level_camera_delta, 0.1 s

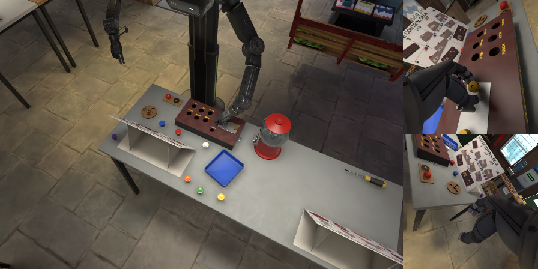R -489 1077 1236, 0 100 0, 21 0 -98, 50, tips 13 8 104, 20 71 106, 5 71 105, -8 34 56, -18 33 50. L 122 1216 857, -1 100 0, 98 1 18, 32, tips 11 -16 104, 20 -61 105, 6 -61 105, -8 -34 55, -18 -33 50. Base. Camera 2090, 0 84 54, 100 0 0

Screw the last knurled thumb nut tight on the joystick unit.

R500500500500500500501t500499501i500500500m500500500r500500500l500500500 L501501501500446500499t501499500i500499500m500500500r500500500l500500500 B500500500
